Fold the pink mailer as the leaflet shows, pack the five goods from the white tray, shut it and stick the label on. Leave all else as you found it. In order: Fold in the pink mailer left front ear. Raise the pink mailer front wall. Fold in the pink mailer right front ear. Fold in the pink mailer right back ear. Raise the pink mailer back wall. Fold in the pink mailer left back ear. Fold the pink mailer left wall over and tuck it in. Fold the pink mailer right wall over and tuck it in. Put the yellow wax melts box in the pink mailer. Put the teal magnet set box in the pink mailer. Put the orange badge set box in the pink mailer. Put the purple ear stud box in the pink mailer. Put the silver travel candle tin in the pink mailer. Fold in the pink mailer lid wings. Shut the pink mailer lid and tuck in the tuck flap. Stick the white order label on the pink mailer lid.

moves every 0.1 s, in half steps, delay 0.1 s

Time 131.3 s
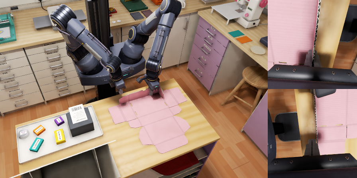C547 R491748472515599507541501409000e427636488 L536763486501600498460503592003e556645533

R508542459499502498500
R531520456
R558508462
R577500475
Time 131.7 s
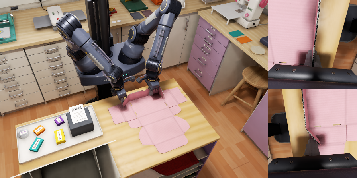C547 R495756464516598507539500408000e434642480 L536763486501600498460502592003e556645533

R577498491
R563496519
R542498543
R527498552
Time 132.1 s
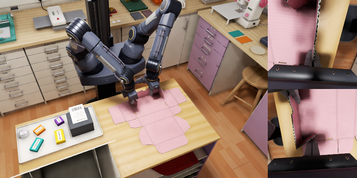C547 R509756464516599507539501408000e444646477 L536763486501600498460502592002e556645533

R521496539
R527486486500500500500
R531476426499500503500
R509472389497500512500e516524478
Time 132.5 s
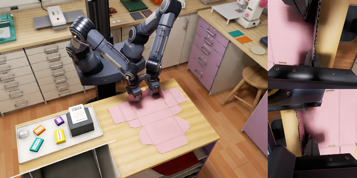C547 R515754466515599507539500408000e448646479 L536763486501600498460503592003e556645533

R479474382492500521500
R456484388489500520500
R444502391492500517500
R435526400
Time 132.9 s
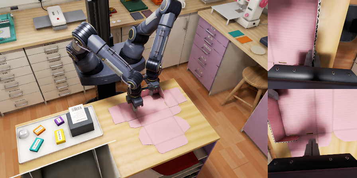C547 R510750442503600502540500408000e451650475 L536763486501600498460502592003e556645533

R436542412498500505500
R455532447
R487512484
hold
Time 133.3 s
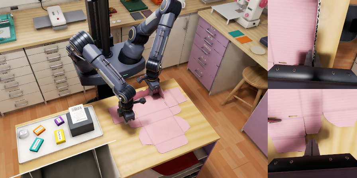C547 R500757427500600501540501408000e448656468 L536763486501600498460502592003e556644533

R501498502
hold
hold
R501520502499500498500
R501540502
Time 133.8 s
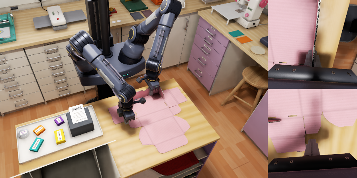C547 R500757427500600501540501408000e448656468 L536763486501600498460502592003e556644533

R499540503
R500522500498500501500
R501512502
R503508503
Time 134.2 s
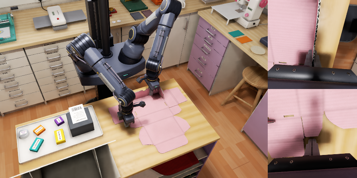C547 R500764427500600500540500408000e450659466 L536763486501600498460502592003e556644533

R506506504
R509502505
R519502509
R525502513
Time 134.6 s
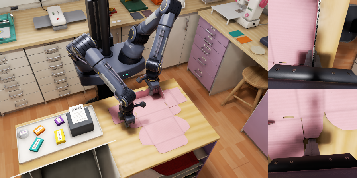C547 R501765428500600500540500408000e451660466 L536763486501600498460502592003e556645533

R520500511
hold
R516498511
R516494511
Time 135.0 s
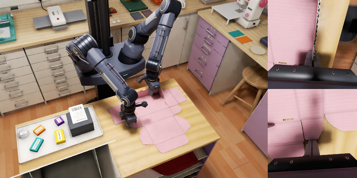C547 R502765428499600499539500408000e452660466 L536763486501600498460502591002e556645533

R516488511
R514480511
R516474513
R517470514
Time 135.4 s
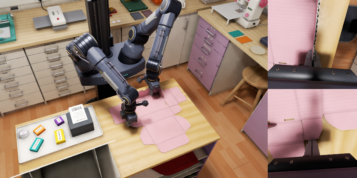C547 R503762428499600499539499408000e452659467 L536763486501600499459501591003e556645533

R522466516
R529462516503498497500
R534466518
R537474521
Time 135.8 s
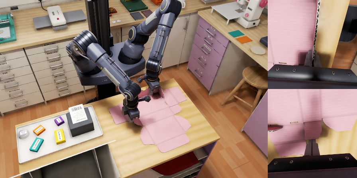C547 R507755430499600499540500408000e452657469 L536763486501600499459502591003e556645533

R545488524
R552500525
R557512525
R554518524499502498500
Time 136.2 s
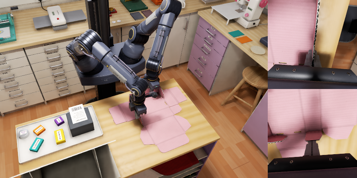C547 R516753434500600500540500408000e457657471 L536763486501600499459502591003e556645533

R546526521
R536534517
R524538511500500500500
R514536507
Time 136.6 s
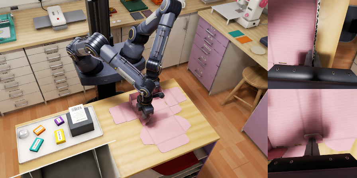C547 R525759438500600500539500408000e464662472 L536763486501600499459502591003e556645533

R505522502
R498504501
R486482493
R476466484500498500540
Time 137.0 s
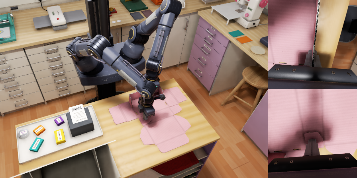C547 R526762439500600500539500408000e467665471 L536763486501600499459502591003e556645533

R479470487500498500540
R492488497500498500540
R498498501500500500540
R500500500500500500540
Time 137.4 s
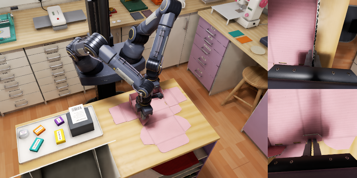C547 R523758436500600500540500409013e463662471 L536763486501600499459501591003e556645533

R498500501500500500540
R501500502500500500540
R501500502500500500540
R501500502500500500540
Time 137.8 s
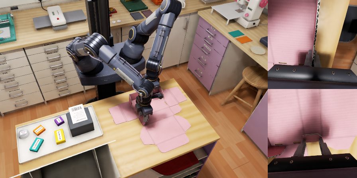C547 R523758436500600500540500408048e463662471 L536763486501600499459501591003e556645533

R498498501500500500529
hold
hold
R496500500500500500488
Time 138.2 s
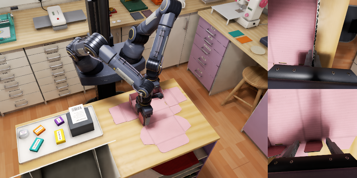C547 R523758436500600500540500408085e463662471 L536763486501600499459501591003e556645533

R478498501
R461494501
R464480511
R476466526
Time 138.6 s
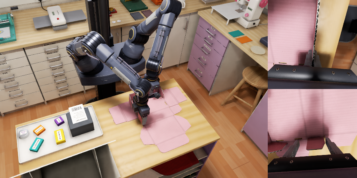C547 R518757436500600500540499408075e460660471 L536763486501600499459501591003e556645533

R483462540
R480468550
R476480556503500501500
R472494562
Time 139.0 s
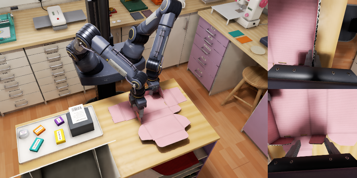C547 R515749443501600498540497408074e455652475 L536763487500600499461501592003e556645533

R472508562
R473520559
R478530549
R481538541509500505481
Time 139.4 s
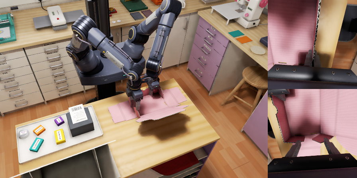C547 R510747453502600496540496409073e450645481 L536763487500600499461501592002e556645533

R488540532
R492538523
R497534514
hold
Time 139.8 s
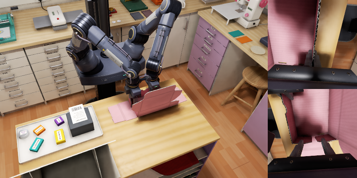C547 R509749459501600498540497408054e450644483 L536763487500600500461500592003e556645533

R499524503
hold
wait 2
L501514502500500500514
L500506504500502500500
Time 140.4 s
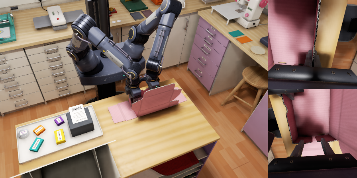C547 R509749459500600499540499408053e450645482 L536763487500600499461501592003e556645533

L500498504
L500482504
L501440497
L500404496498500501493
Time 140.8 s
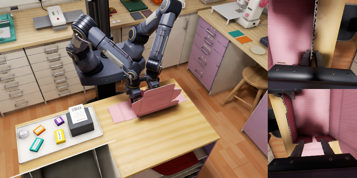C547 R509750459500600499540499408053e450645482 L536762488500600500462500592017e556644534

L503388488499500503500
L509386474497500508490
L517396453493500518500
L522402436489500529492
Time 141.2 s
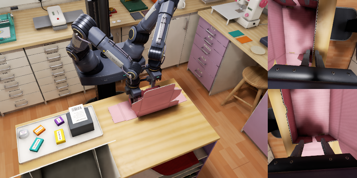C547 R509750459500600499540499408053e450645482 L537741485498600498461501592008e555638548

L529414420488502532500
L533426410490502526500
L536452402494500516500
L538476396
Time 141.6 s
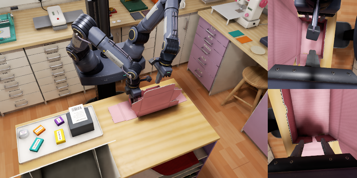C547 R509750459500600499540499408053e450644482 L542723470479597491462501592000e558640549

L538500396
L537520405
L534540413
L532554423
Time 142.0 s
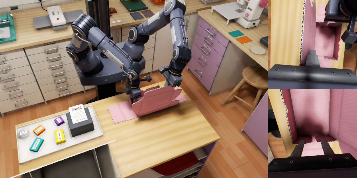C547 R509750459500600499540499408053e450644482 L550721449476596490462500592000e562649532

L529572431
L521572447
L502520495
L488458542497500499500
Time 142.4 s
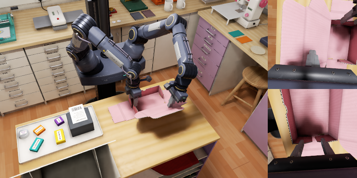C547 R509750458501600498540498408054e450644482 L556733435476596490462500592000e563662518

L501442574486502502500
L531470580476504506500
L558504579469504509500
L569524573463504510500
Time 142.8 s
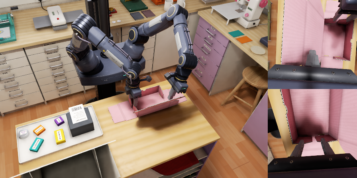C547 R509750459501600499540498408053e450644482 L558726447474595481463508592000e566652533

L573538568461504510500
L569544559465504509500
L559570531475502507500
L540594502485502505500
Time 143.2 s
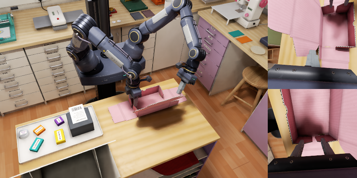C547 R509750459501600499540499408053e450644482 L573733461467585458464529589000e575651554

L512608488
L491602493
L471572515
L464538533
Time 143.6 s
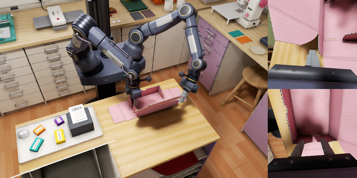C547 R509750459500600499540499408053e450644482 L577753461464581453464535587000e585663552

L462512547
L458504549
L446506541
L435504526
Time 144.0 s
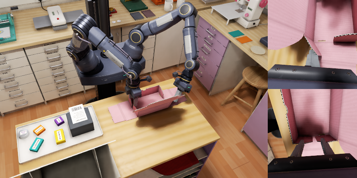C547 R509750459500600500540499408053e450645482 L570758469465581453464535586000e584661557

L432500510
L435498496
L452498475
L468498457
